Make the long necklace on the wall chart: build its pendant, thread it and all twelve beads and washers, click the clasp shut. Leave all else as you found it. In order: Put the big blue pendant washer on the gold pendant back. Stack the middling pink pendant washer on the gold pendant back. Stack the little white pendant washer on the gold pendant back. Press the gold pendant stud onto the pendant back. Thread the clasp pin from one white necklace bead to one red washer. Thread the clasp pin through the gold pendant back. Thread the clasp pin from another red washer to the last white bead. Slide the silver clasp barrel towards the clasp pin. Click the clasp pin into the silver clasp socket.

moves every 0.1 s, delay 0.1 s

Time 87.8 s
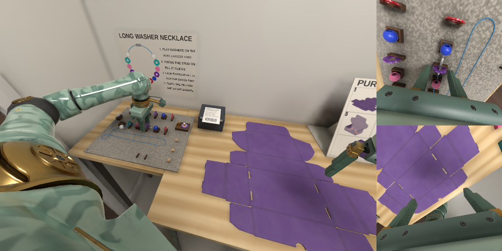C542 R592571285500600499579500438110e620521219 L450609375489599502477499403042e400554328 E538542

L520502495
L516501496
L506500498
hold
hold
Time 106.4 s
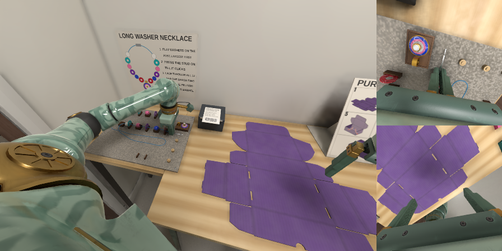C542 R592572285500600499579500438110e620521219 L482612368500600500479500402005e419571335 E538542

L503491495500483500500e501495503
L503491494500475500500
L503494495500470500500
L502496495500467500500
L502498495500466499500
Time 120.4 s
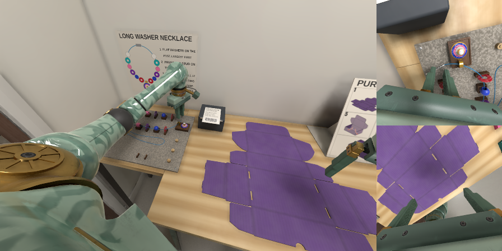C542 R592572286500600499579500438110e620521219 L492607392500600500431500428018e443572342 E538542

L500503494500541500500e498505498
L500503495500535500500e499505498
L500502496500526500500e497500500
L500500498500514500500e496497501
hold
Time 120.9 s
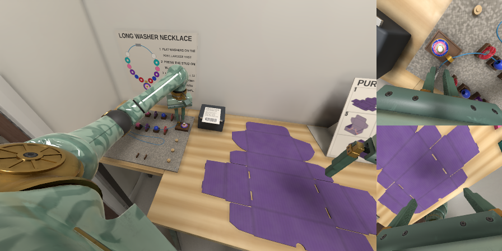C542 R592571285500600499579500438110e620521219 L492609389500600499401500483018e441573342 E538542

hold
L500500500500500500500
hold
hold
hold
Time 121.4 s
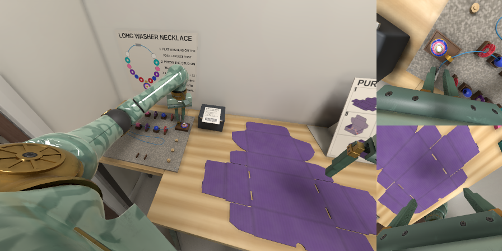C542 R592571285500600499579500438110e620521219 L492609390500600499401500484018e441573342 E538542

L500504498500506500500
L500509497500511500500
L500508498500509500500
L500505499
hold
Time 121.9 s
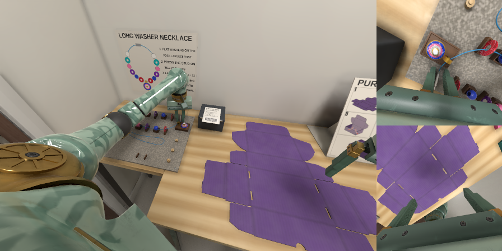C542 R592571285500600499579500438110e620521219 L492611389500600499400500495018e441575341 E538542

hold
hold
L500499500501500500482
hold
L500499499500500500500
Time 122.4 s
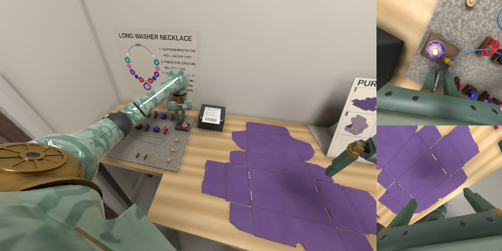C542 R592571285500600499579500438110e620521219 L492612389500600500400500495005e441575340 E538542

hold
hold
hold
L503494501500492500500
L506488501500484500500
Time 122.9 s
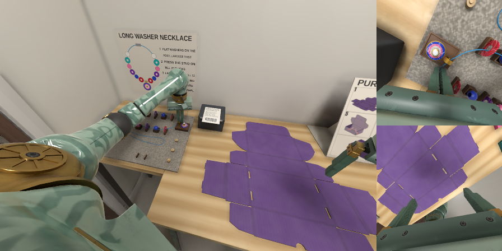C542 R592571285500600499579500438110e620521219 L493611389500600500400500490005e442575341 E538542

L505490501500476500500
L504495500500470500500
L504498500500467500500
L504498499500466500500
L505498499500466500500e502497501
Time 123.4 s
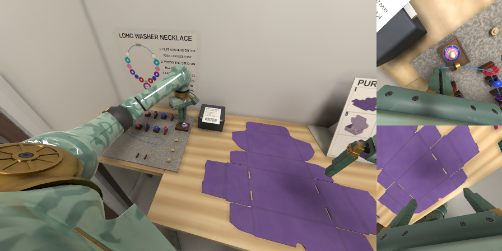C542 R592571285500600499579500438110e620521219 L495608389499600500416499446005e442571343 E538542

L505498499500466499500
L505499500500466500500
L504499500500467500500
L504499499500472500500
L501499500500480500500
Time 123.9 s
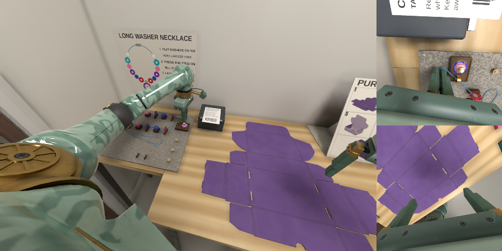C542 R592571285500600499579500438110e620521219 L497608389499600500467499406005e443568344 E538542

L493498502500489500500
L484499504
L478500504
L476499505500500500500
L476499505
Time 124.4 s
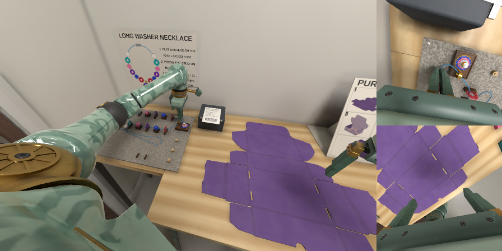C542 R592571285500600499579500438110e620521219 L491608391500600500477500403005e439567344 E538542

L480500504
L488500502500500499500
L495501501500500497537
hold
hold
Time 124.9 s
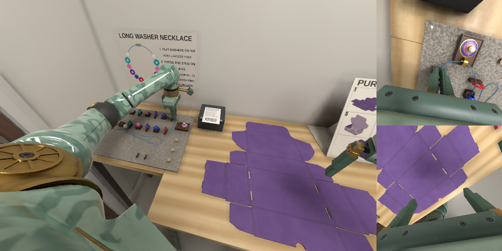C542 R592571285500600499579500438110e620521219 L484608393502600499477500403037e432567342 E538542

hold
hold
hold
hold
hold
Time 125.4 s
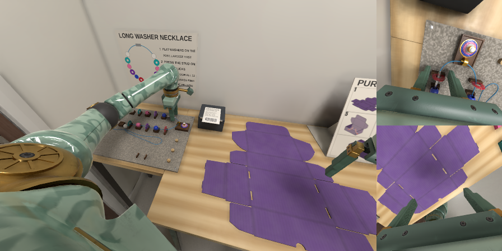C542 R592571285500600499579500438110e620521219 L484608393502600499477500403042e432567342 E538542

hold
hold
hold
hold
hold
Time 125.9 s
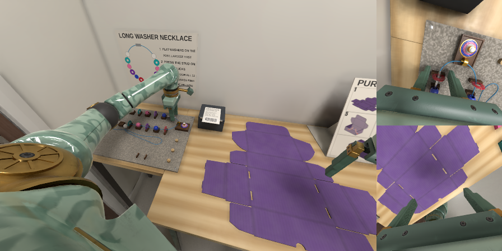C542 R592571285500600499579500438110e620521219 L484608393502600499477500403042e432567342 E538542

hold
hold
L488500502499500496500
L479501505498500492500e483503493
L482501504
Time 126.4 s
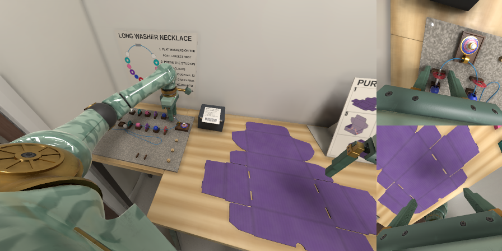C542 R592572285500600499579500438110e620521219 L480609394508600498477500403042e429567341 E538542

L493500501
L500499500500500500500
hold
hold
L499499499500500500460
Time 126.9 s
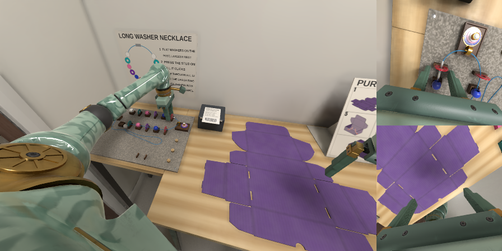C542 R592572285500600499579500438110e620521219 L478609394510599497477500403042e428568340 E538542

hold
hold
L500500500
hold
hold
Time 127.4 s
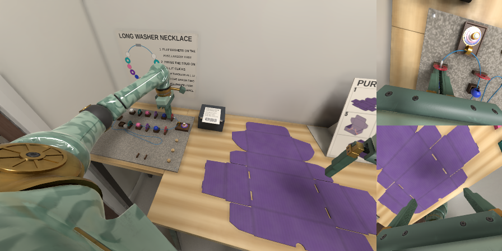C542 R592572285500600499579500438110e620521219 L478609394510600497477499403005e428568341 E538542

hold
L499498500500500501500
L498497500501500503500
L493498501
L489499502500500502500
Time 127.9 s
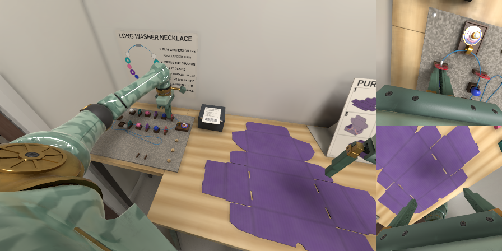C542 R592572285500600499579500438110e620521219 L478608394507600498477500403005e428567341 E538542

L491500501500500502500
L497501500501500503510
L500500499501500503509
hold
L500500500
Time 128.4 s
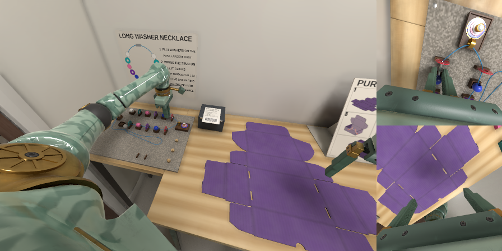C542 R592572285500600499579500438110e620521219 L475609395503600499477500403014e427566341 E538542

L501500500
L507500498500500498500
L512500496499500496500
L509501497
hold
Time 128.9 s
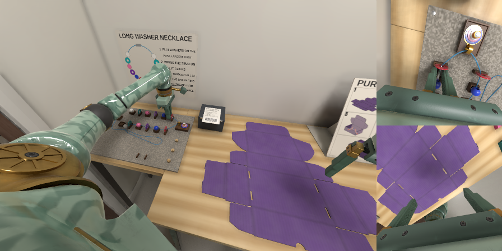C542 R592572285500600499579500438110e620521219 L478609394506600498477499403014e428567341 E538542

hold
L499500499500500500487
hold
L500499500
L500499500
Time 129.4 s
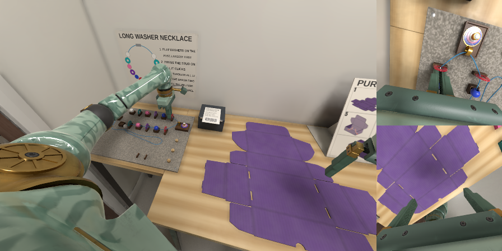C542 R592572285500600499579500438110e620521219 L478609394506600498477499403004e429567341 E538542

L499499500
L493498501500500498500
L487497502
L489498502
L496500501500500501516
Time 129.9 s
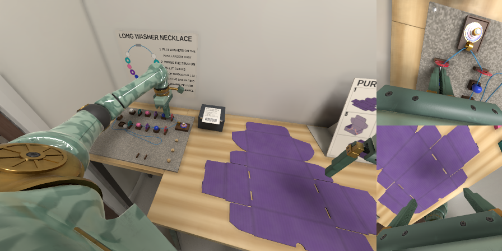C542 R592572285500600499579500438110e620521219 L475609395508600498477500403004e426567340 E538542

hold
hold
hold
hold
hold
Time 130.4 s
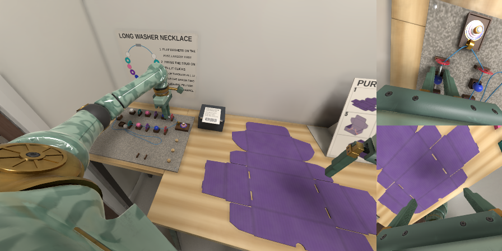C542 R592572285500600499579500438110e620521219 L475609395507600498477499403020e426567340 E538542

hold
L507500497500500501493
L513501496
L511501497
hold
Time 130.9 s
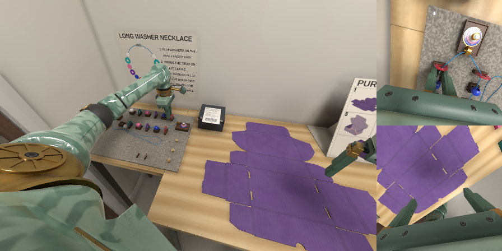C542 R592572285500600499579500438110e620521219 L478609394506600498477499403013e429567341 E538542

hold
L499500500501500500487
hold
hold
hold
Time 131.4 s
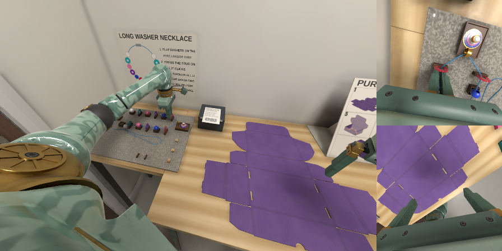C542 R592572285500600499579500438110e620521219 L479609394506600498477500403004e428567341 E538542

L499499499499500499500
L493497501498500493500
L488495502497500488500
L489495502498500488500
L495497501499500493527
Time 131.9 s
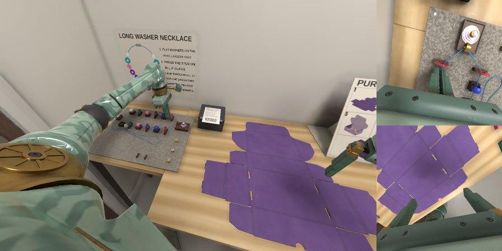C542 R592572285500600499579500438110e620521219 L475608395519598495477500403004e424567339 E538542

L500499500499500497500
hold
hold
hold
hold
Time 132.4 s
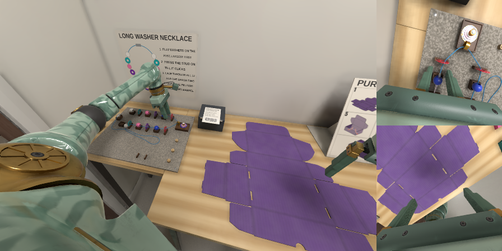C542 R592572285500600499579500438110e620521219 L475608395522597494477499403031e423567339 E538542

hold
L489501502501500501500
L478503504501500502500
L476503505500500503500
L481502504500500503500
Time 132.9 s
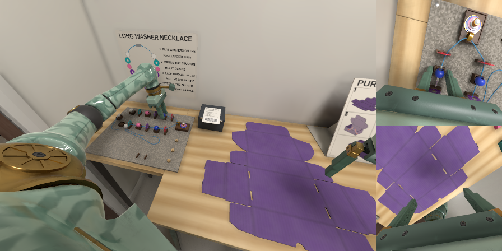C542 R592572286500600499579500438110e620521219 L469609396520598495477500403031e421567338 E538542

L489500502
L496500500
hold
L500500500500500500469
hold
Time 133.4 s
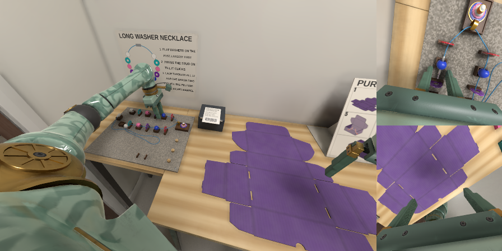C542 R592572285500600499579500438110e620521219 L466609397518598495477499403026e420566338 E538542

hold
hold
hold
hold
L499498500502500504500
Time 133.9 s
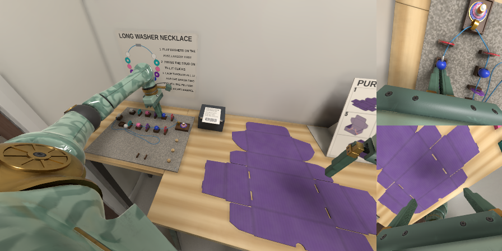C542 R592572285500600499579500438110e620521219 L466609397518598495477499403005e420566338 E538542

L499497500503500509500
L498497500503500511500
L497497500502500510500
L492498501501500506500
L488499502
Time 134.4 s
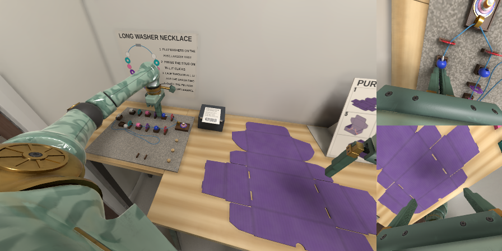C542 R592572285500600499579500438110e620521219 L464608398503600499477500403005e421565339 E538542

L491500502500500498500
L496501500499500497510
L499501499499500498509
hold
hold
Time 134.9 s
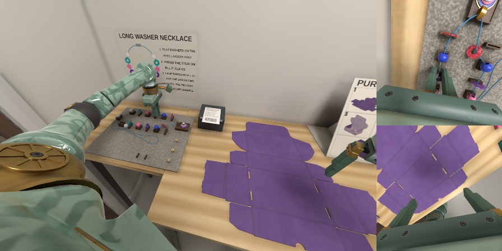C542 R592572285500600499579500438110e620521219 L461609398506600498477499403014e420564338 E538542

L501499499500500499500
L508500498499500496500
L514500497499500493500
L510500497499500494500
L504500498
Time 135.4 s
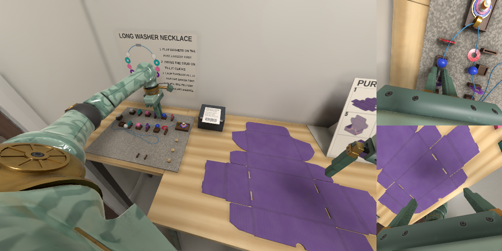C542 R592572285500600499579500438110e620521219 L465609397513599497477500403014e420565338 E538542

hold
hold
L500499500500500500487
hold
hold
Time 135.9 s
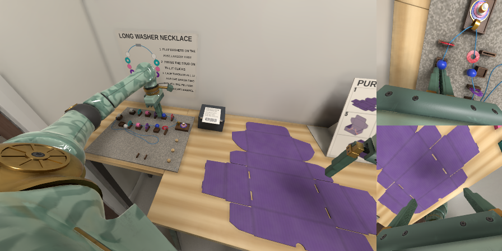C542 R592572285500600499579500438110e620521219 L466609397513599497477500403005e420565338 E538542

hold
hold
L499499500501500503500
L497498500501500505500
L492498501
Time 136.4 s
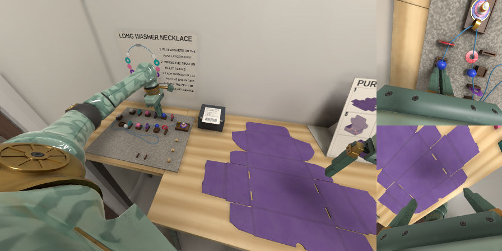C542 R592572285500600499579500438110e620521219 L465609397510599497477500403005e421565339 E538542

L487498503e497501498
L490500502500500501500
L496502500501500502518
hold
hold
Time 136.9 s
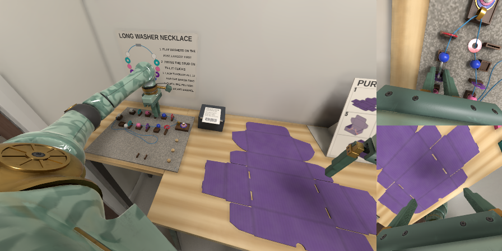C542 R592572285500600499579500438110e620521219 L462609398507600498477500403023e420565338 E538542

hold
hold
hold
L507499498499500497491
L512500497498500494500
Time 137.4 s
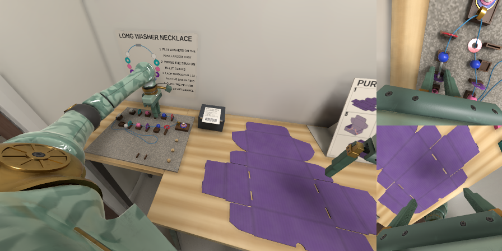C542 R592572285500600499579500438110e620521219 L463609398509600498477500403013e420565338 E538542

L509500498499500495500
L503500499
hold
hold
L500500500500500500487
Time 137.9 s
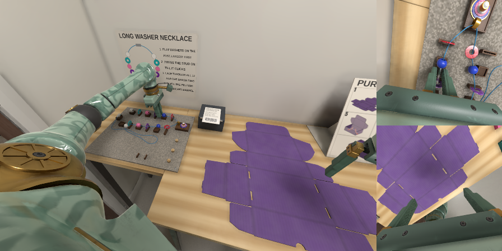C542 R592572285500600499579500438110e620521219 L465609397513599497477500403014e420566338 E538542

hold
hold
hold
L499499499
L497497500499500499500
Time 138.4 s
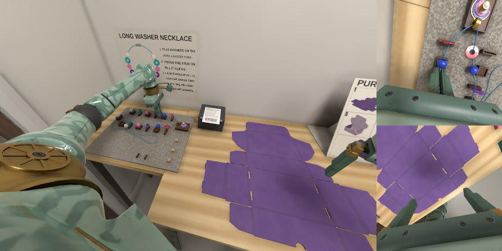C542 R592572285500600499579500438110e620521219 L465609397513599497477500403005e420566338 E538542

L495496501499500497500
L496498501500500498500
L498501500501500501518
hold
hold
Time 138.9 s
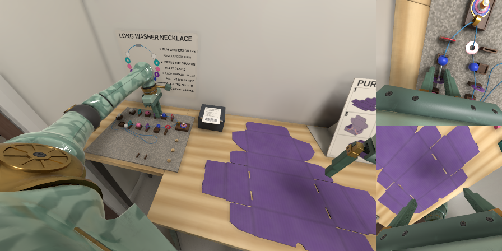C542 R592572285500600499579500438110e620521219 L464609398514599496477500403023e420566338 E538542

hold
hold
hold
L504500498500500503491
L507500497501500506500
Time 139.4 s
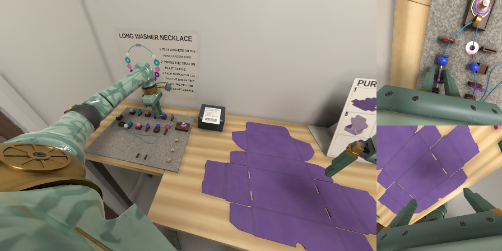C542 R592572285500600499579500438110e620521219 L464609398513599496477500403013e420566338 E538542

L505500498501500505500
hold
hold
hold
L500500499500500500487
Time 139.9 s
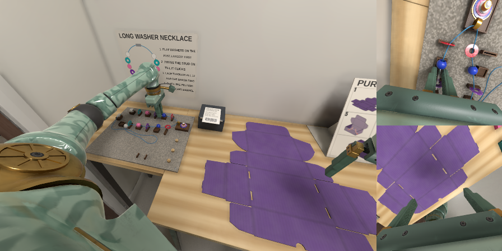C542 R592572285500600499579500438110e620521219 L466609397508600497477499403014e422566339 E538542

hold
hold
L500499500
L496498501
L488497502500500499500
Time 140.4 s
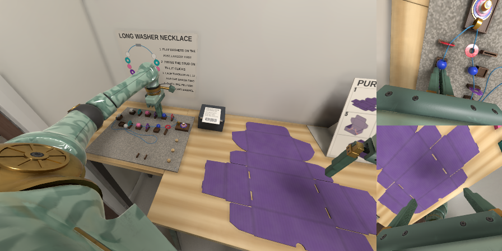C542 R592572285500600499579500438110e620521219 L465609397508600497477499403005e421566339 E538542

L486497502
L492498501500500499500
L498500500500500500537
hold
L500500500
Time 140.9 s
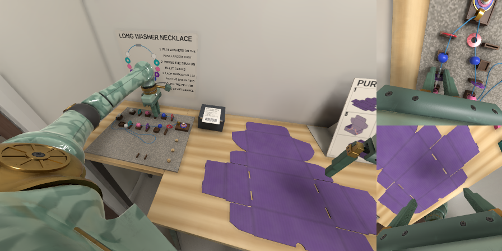C542 R592572285500600499579500438110e620521219 L462608398509600497477500403034e419565338 E538542

hold
hold
hold
hold
hold
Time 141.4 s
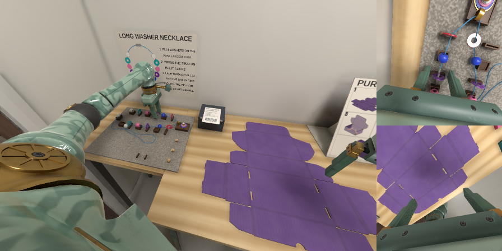C542 R592572285500600499579500438110e620521219 L462608398509600497477499403042e420565338 E538542

hold
hold
hold
hold
hold
